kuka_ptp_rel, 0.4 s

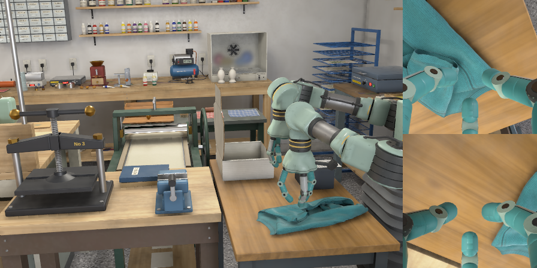R joints 102 26 -85 93 -122 124 114, 504 -104 128, 0 0 -100, -3 100 0, 30, tips 0 -23 147, 19 11 146, -20 11 147. L joints 97 30 -82 94 -127 125 111, 513 136 100, -1 -1 -100, 1 100 -1, 30, tips 0 23 147, 20 -11 146, -20 -11 146. Torso joints 266. Base. Camera 853 1266 622, -6 -96 -27, -100 7 -3

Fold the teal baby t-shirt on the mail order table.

R: PTP_REL {A1 -0.36, A2 -1.96, A3 -0.49, A4 -3.85, A5 -0.80, A6 -0.07, A7 1.52}
R: GRIP(29.9)
L: PTP_REL {A1 -2.88, A2 -1.48, A3 1.50, A4 -5.90, A5 -3.88, A6 0.89, A7 8.30}
L: GRIP(29.9)
SET_torso({t1 1.1})
